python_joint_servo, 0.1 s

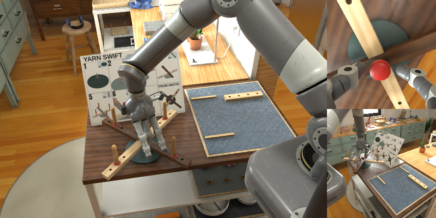R joints -16 52 24 91 -40 52 -148, 556 324 94, -3 -1 -100, -99 -10 3, 48, tips 0 -37 176, 30 122 159, 0 34 178, -30 124 157. Torso joints 855. Base. Camera -243 525 885, 73 -26 -64, -37 -93 -4
arm.servo_j([-0.278, 0.900, 0.416, 1.591, -0.692, 0.908, -2.592])
arm.gripper.move(0.048)
arm.move_thumb(0.000, -0.037, 0.176)
arm.move_index(0.030, 0.122, 0.159)
arm.move_middle(0.000, 0.034, 0.178)
arm.move_ring(-0.030, 0.124, 0.157)
torso.move(0.855)
base.move(0.000, 0.000, 0.000)

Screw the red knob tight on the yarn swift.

arm.servo_j([-0.281, 0.898, 0.411, 1.590, -0.684, 0.908, -2.565])
arm.gripper.move(0.028)
arm.move_thumb(0.000, -0.026, 0.176)
arm.move_index(0.030, 0.125, 0.157)
arm.move_middle(0.000, 0.023, 0.178)
